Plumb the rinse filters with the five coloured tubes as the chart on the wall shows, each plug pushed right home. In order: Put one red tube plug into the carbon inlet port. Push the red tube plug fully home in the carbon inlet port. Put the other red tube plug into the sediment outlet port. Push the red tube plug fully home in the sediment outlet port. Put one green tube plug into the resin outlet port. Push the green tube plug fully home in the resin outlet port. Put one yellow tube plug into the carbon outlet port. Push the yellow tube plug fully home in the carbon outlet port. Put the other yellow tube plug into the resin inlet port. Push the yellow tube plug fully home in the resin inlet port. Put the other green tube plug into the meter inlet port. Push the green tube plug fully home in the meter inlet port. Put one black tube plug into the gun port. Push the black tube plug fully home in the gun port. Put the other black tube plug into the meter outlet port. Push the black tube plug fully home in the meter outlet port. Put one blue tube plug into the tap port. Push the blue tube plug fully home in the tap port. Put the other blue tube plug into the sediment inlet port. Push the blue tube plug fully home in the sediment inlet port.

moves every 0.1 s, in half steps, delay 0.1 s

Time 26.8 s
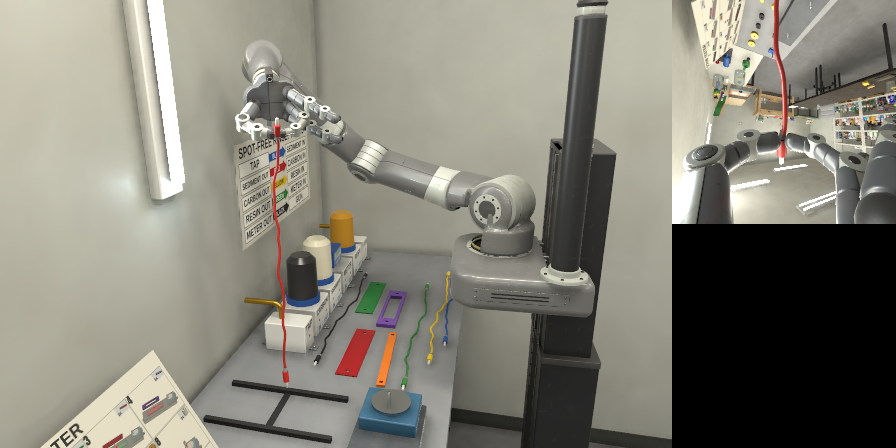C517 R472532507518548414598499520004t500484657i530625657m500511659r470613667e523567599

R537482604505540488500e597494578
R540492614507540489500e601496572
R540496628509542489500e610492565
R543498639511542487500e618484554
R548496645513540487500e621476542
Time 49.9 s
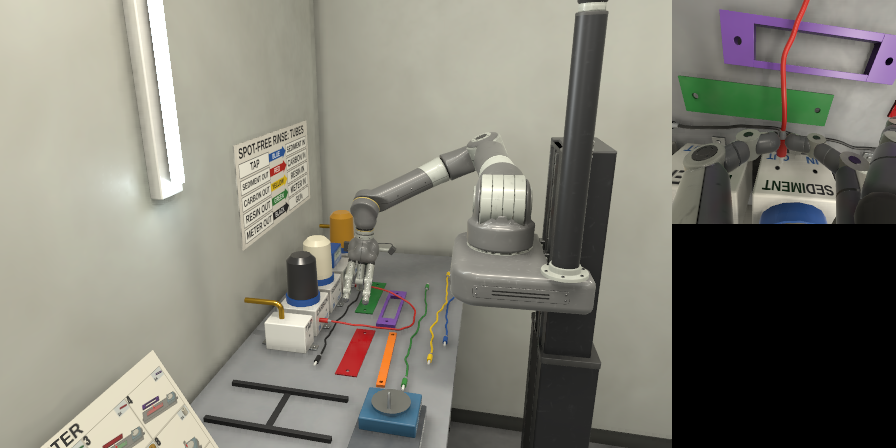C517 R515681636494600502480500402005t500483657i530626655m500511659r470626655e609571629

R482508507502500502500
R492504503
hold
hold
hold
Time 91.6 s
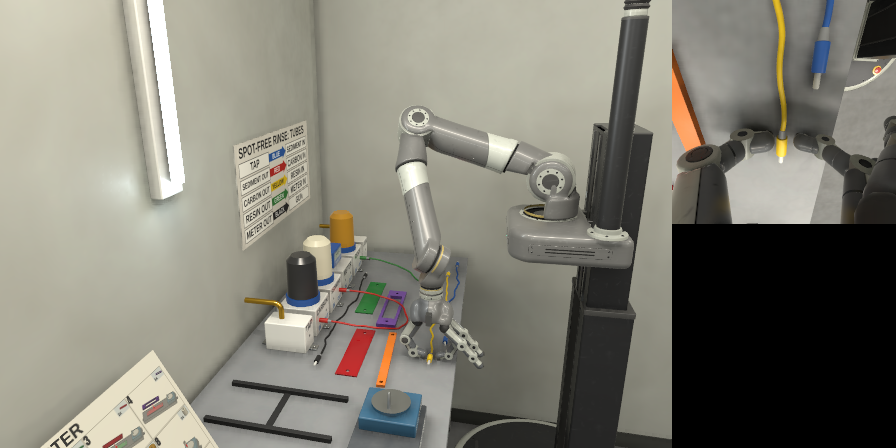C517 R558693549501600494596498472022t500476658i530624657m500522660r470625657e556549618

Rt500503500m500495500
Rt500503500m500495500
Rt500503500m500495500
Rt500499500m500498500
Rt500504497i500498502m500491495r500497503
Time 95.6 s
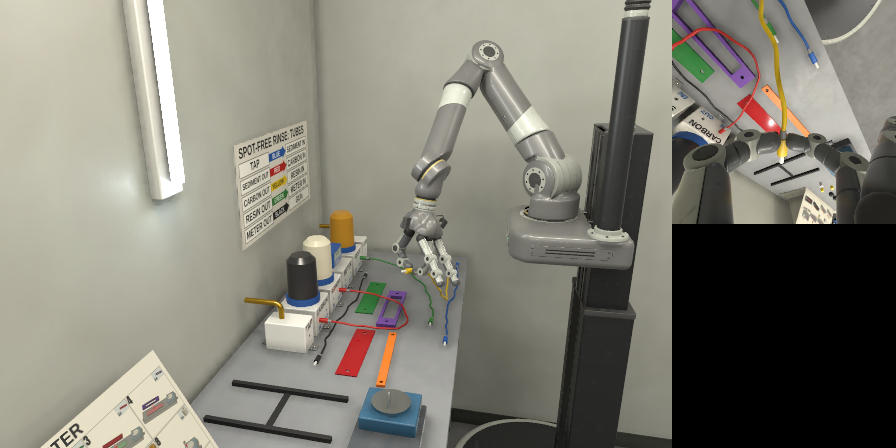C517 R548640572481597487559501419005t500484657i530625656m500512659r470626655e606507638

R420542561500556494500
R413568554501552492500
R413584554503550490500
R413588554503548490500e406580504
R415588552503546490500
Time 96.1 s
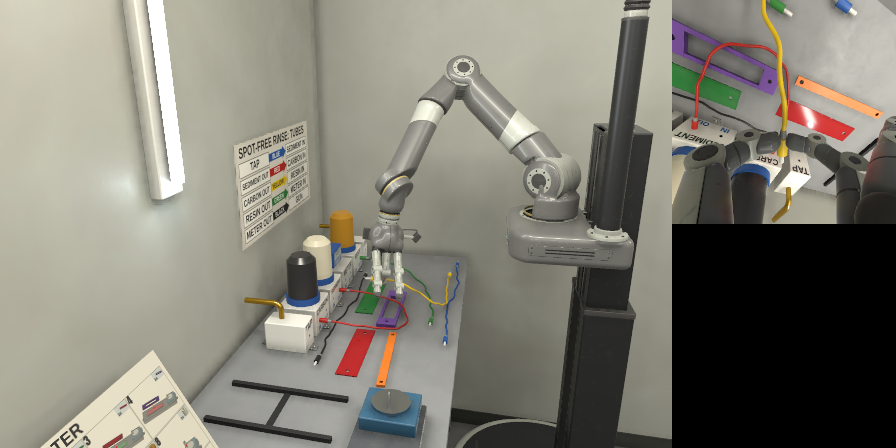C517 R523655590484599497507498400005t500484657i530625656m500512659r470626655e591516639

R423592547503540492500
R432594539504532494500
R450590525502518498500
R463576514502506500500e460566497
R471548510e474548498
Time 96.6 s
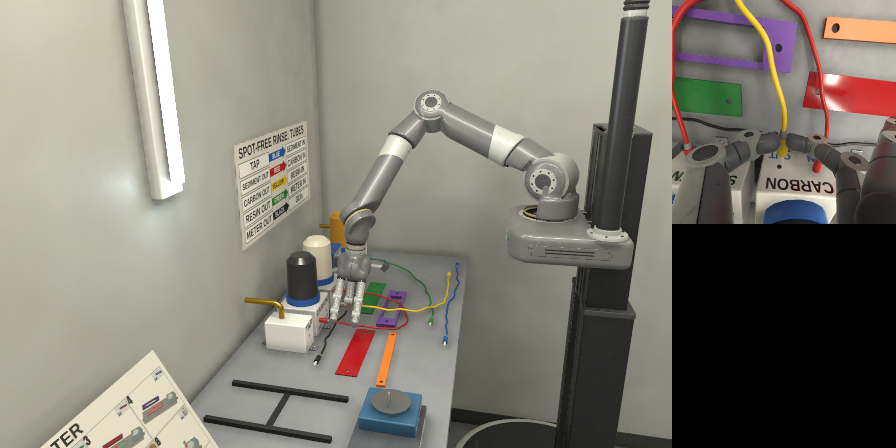C517 R505680601492600502478500402005t500484657i530625656m500512659r470626655e571540639

R474522508e486526499
R482508503
R492502501
R498500500500500502500
hold
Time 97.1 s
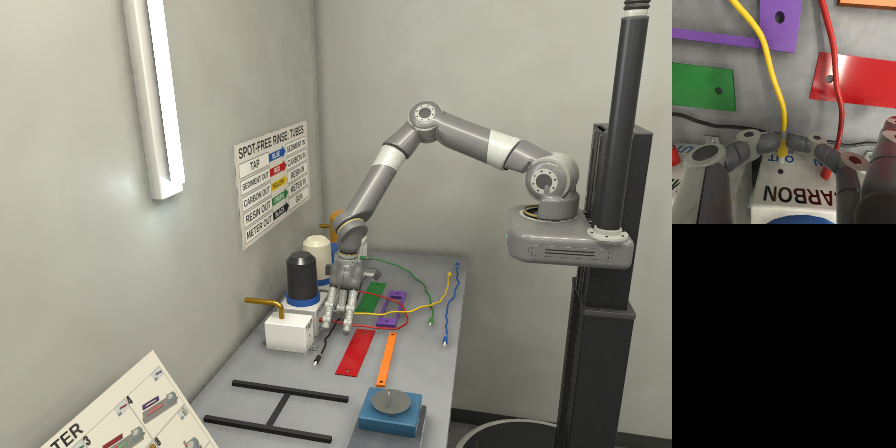C517 R500685602491600503478501402005t500484657i530625656m500512659r470626655e567547639

hold
hold
R496500500
R490500503
R488500503
R490500501
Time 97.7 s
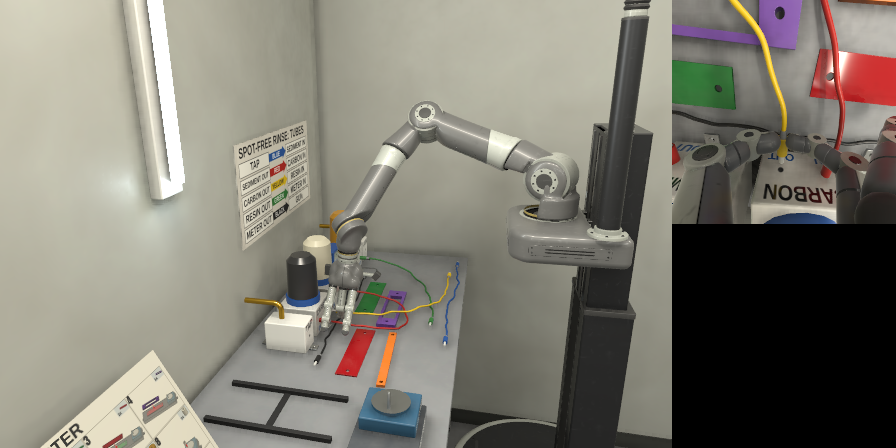C517 R499685602491600503478501402005t500484657i530625656m500512659r470626655e567548639

R490502501
R490502503
R490500503
R490498503
R490498503
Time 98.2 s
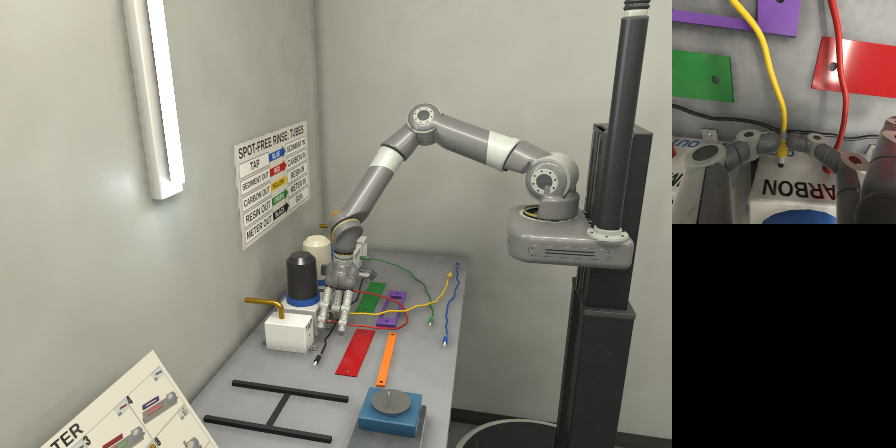C517 R497685603491600503478501402005t500484657i530625656m500512659r470626655e566549638

R490498503
R490498503
R488498503
R486496501
R486496501
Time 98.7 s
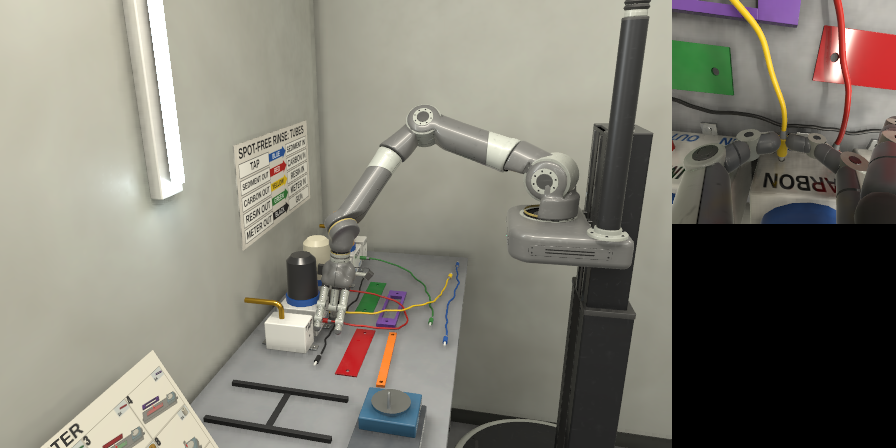C517 R494685603491600503478501402005t500484657i530625656m500512659r470626655e565550638

R500500500
Rr500501499
hold
Rr500501499
Rr500502499
hold
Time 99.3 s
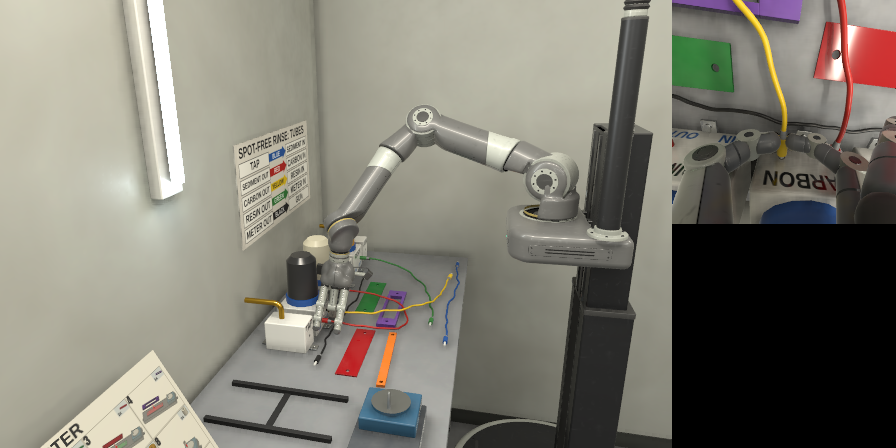C517 R494685604491600503479501402005t500484657i530625656m500512659r470627655e565550638

Rt500514492m500477485r500499500
R500500500t500507497m500488494
Rt500499500i500501500m500499500r500498501
Rt500499500i500501500m500501500r500498502
Rt500498499m500502499r500498502
Rt500497499i500502498m500503499
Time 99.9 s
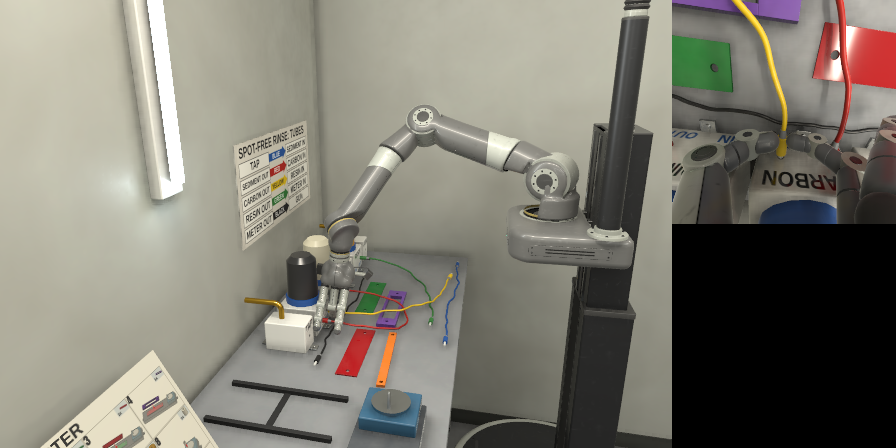C517 R494685603490599502479500402007t500482658i530624658m500513660r470623658e565550638

Rt500496499m500505499
Rt500496500m500506500
Rt500499501m500504501r500500499
Ri500499500m500501501
hold
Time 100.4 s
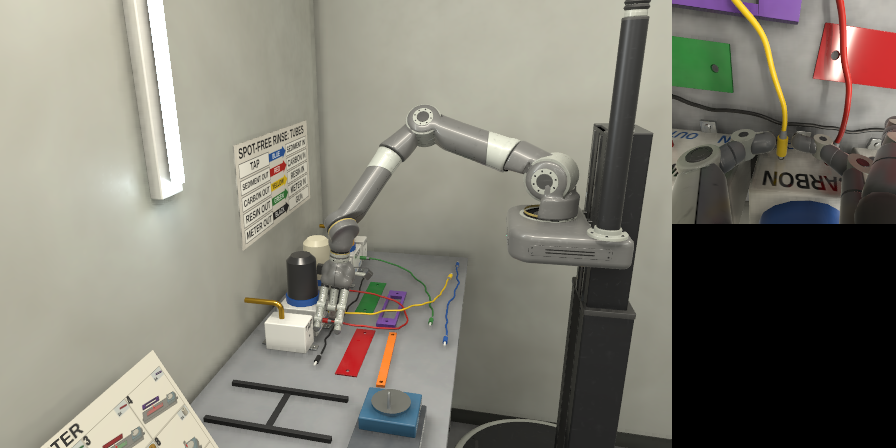C517 R494685603490600503479500402018t500478657i530625656m500519660r470622659e565550638

R502502502502504506500
R506504500505504516500i500501500r500506494
R508504497506504524500i500500501
R512504493506504526500i500500501r500509492
R512504493506502526500r500506495
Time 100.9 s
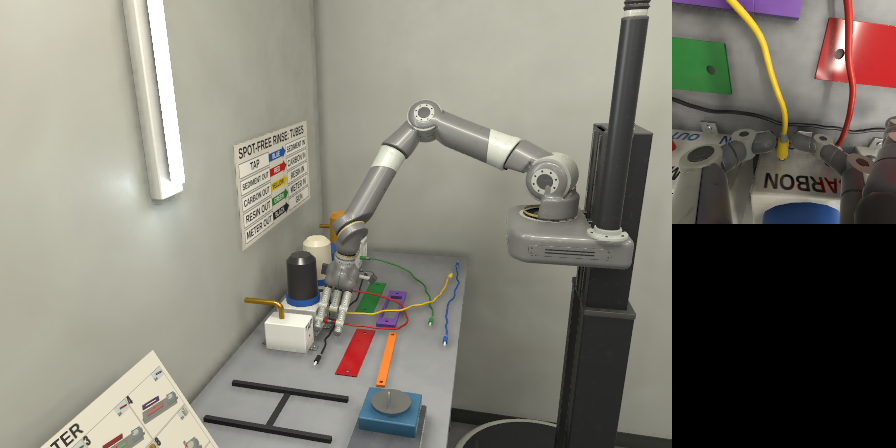C517 R494685604480598506477501403018t500478658i530626656m500519660r470619662e566545636

R512504493504502524500r500505495
R510504495503502518500i500501499r500501499e499490488
R506502498501500510500e499494492
Re500498498
Rr500499501
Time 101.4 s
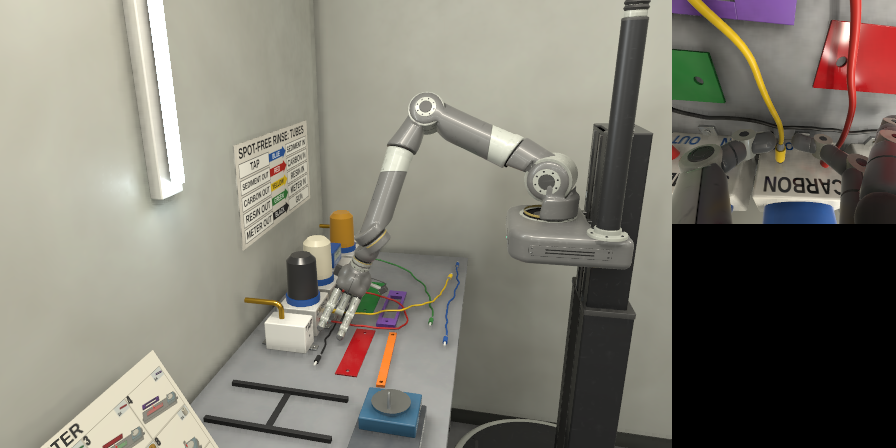C517 R497686602463592509476500403017t500478658i530623658m500519660r470626656e566540630

hold
Rt500505500m500495500
hold
Rt500505500m500495500
Rt500504500m500495500
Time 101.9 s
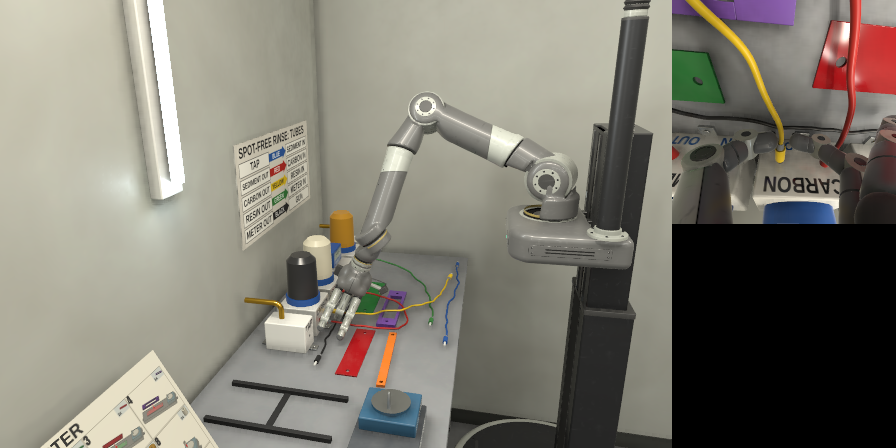C517 R497686602462592509476500403011t500481658i530623658m500516660r470625657e566540631

Rt500499500m500495500
Rm500495500
Rm500494500
Rm500494499
R498498500m500494499
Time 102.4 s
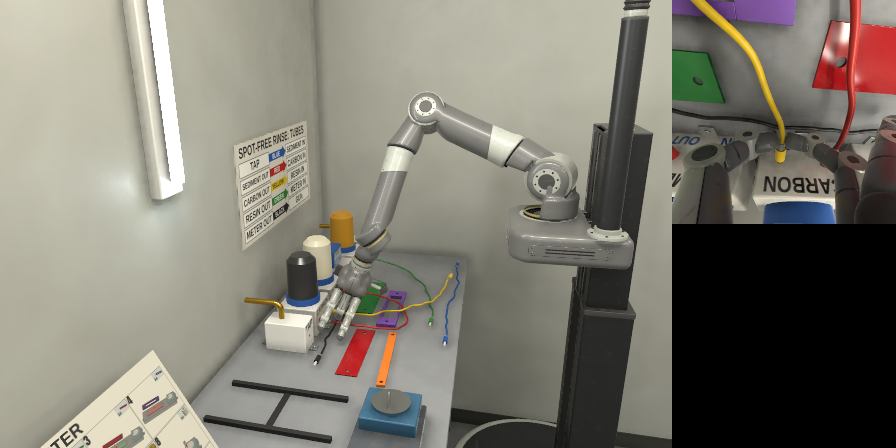C517 R497686602462592509476499403005t500481658i530623658m500510661r470625657e566540631

Rt500506497i500500499m500492495r500498501
R496498500t500510495i500496503m500487491r500494505
R492498501t500514493i500493506m500482487r500493506
R490498501t500515492i500493506m500480486r500492506
R488498503t500515492i500494504m500478485r500492506
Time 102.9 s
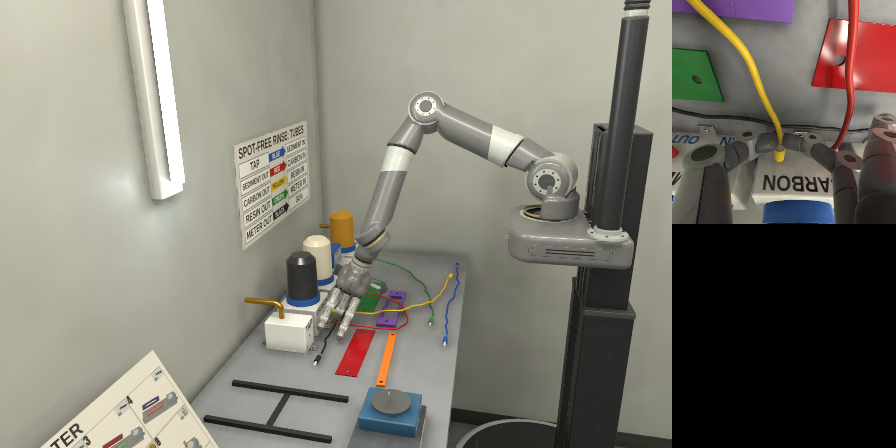C517 R496686602463592509476499403002t500482657i530616664m500507660r470620661e565540630

R486500505t500516491i500495504m500476483r500492506
R484500505t500517491i500495503m500475482r500492505
R484500503i500494504r500492505
R482498503r500492505
R484498503i500496502r500492505
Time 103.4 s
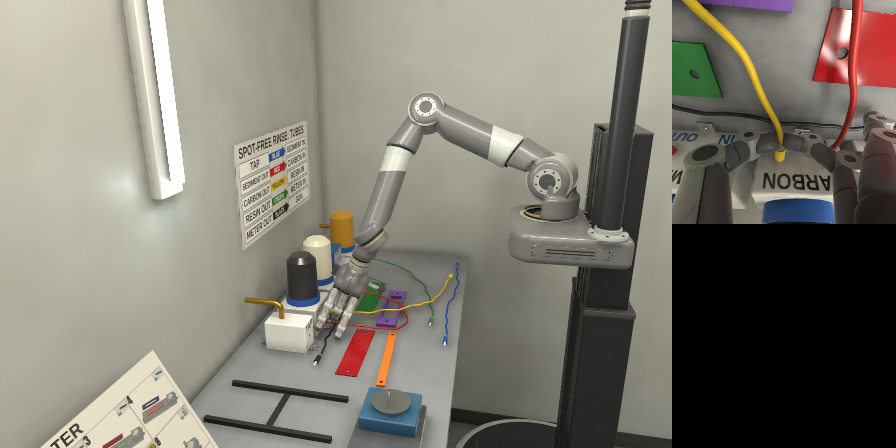C517 R495686602462592509475499403001t500483657i530607670m500507659r470607670e565540630

R482498505i500498501r500492504
R480500505i500498501r500495502
R478500505i500497502r500496502
R476498508r500495502
R472498508
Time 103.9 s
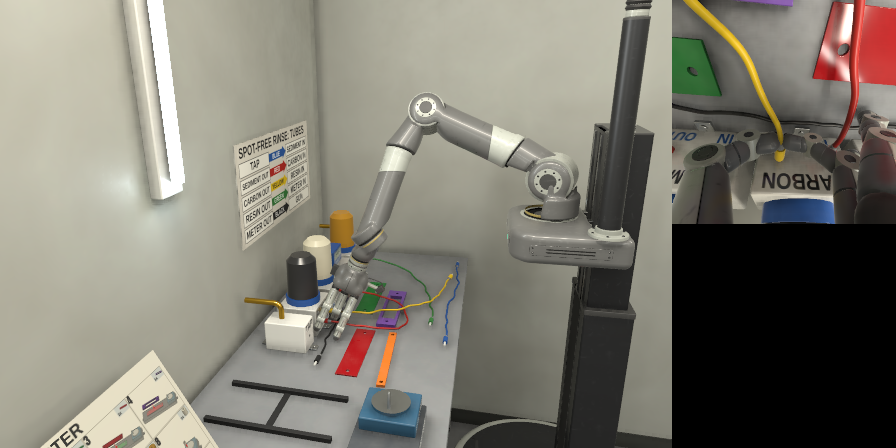C517 R494686602463592509476499403001t500483657i530602674m500507659r470600674e565541629

R498500500i500500499
hold
Ri500500499r500495502
Ri500496502
Ri500494503r500496502
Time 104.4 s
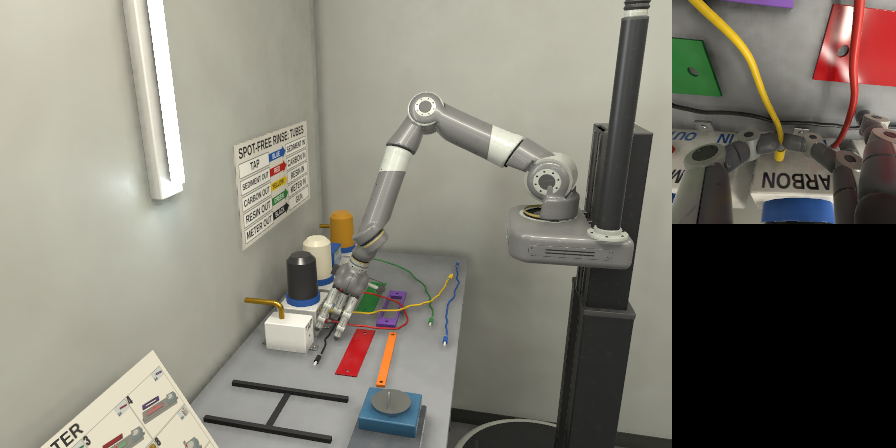C517 R494686602462592509476499403001t500483657i530600674m500507660r470598674e565540630

hold
R496500502t500515492i500499500m500477484r500498501
R498498502t500508495i500512494m500488491r500509495
R504486500t500500499i500521487m500504498r500519489
R514460497500502498500t500496501i500522486m500511500r500522486
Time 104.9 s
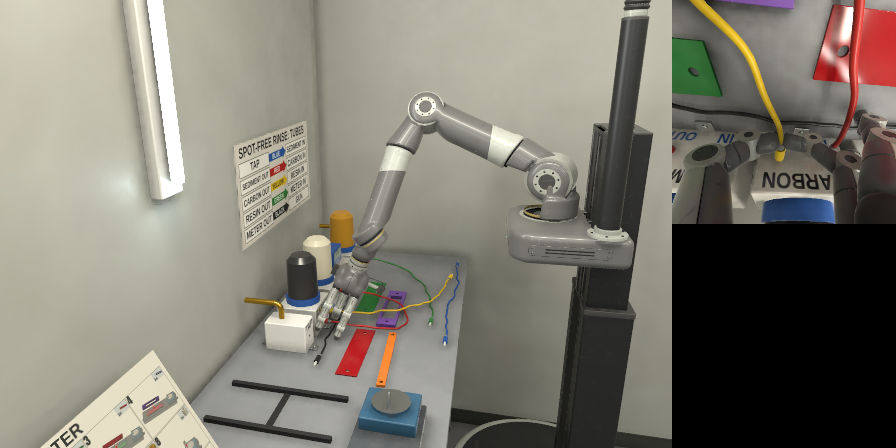C517 R495685602462592509476499403002t500483657i530602673m500508660r470603672e565540630

R528440496499502492500t500496501i500516489m500511501r500518487e530446496
R542434499497506482500i500511491m500508501e538444505
R548438503495508478500m500503501e543452513
R561452520493518480500i500503497e547458521
R583476549491538487500i500503497m500499500
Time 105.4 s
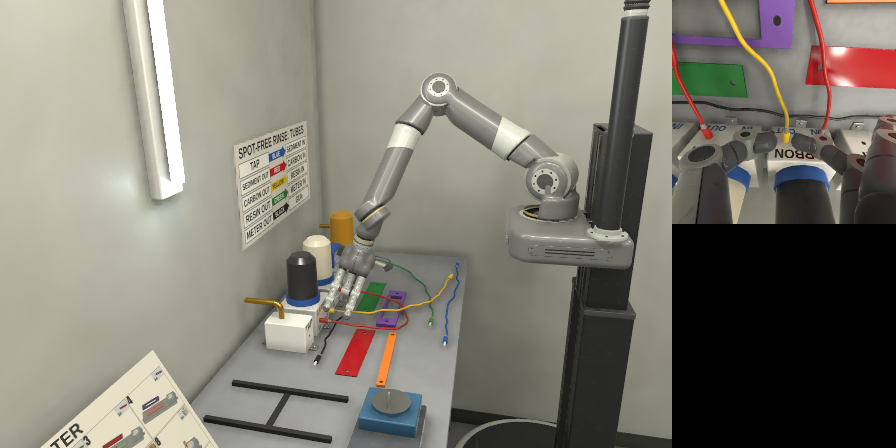C517 R503671602472596508472500404016t500480658i530621660m500519660r470624657e574527630

R593492570491552493500m500499500
R595500576492556497500
R595502576492556497500i500503497
R595502576492554497500e554476529
R595502580494554496500i500503497e554478529
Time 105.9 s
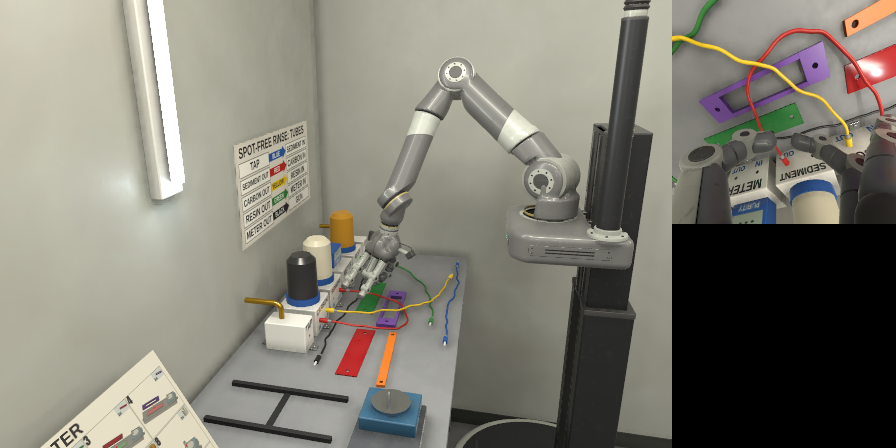C517 R530668622483598511429495430016t500479658i530620661m500518660r470625657e588517636

R595504580494556498500i500503497e554480527
R595504576494554498500i500503497
R593504576494554496500i500506494
R589502576494554496500i500507494
R587502576494554498500
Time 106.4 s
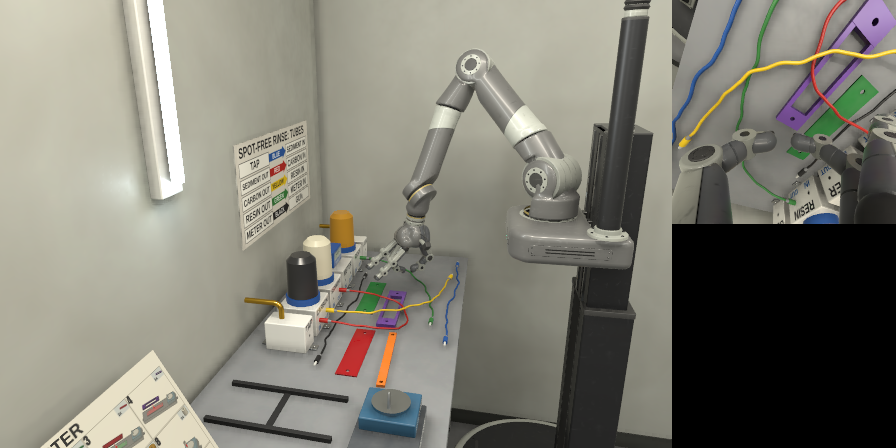C517 R553668642489599512405493471016t500479658i530618663m500518660r470625657e603511643

R589500576494556498500i500505496e566494530
R589498576492554499500i500502498
R593504578492554499500i500501499
R595512578494552498500
R585526569496542498500
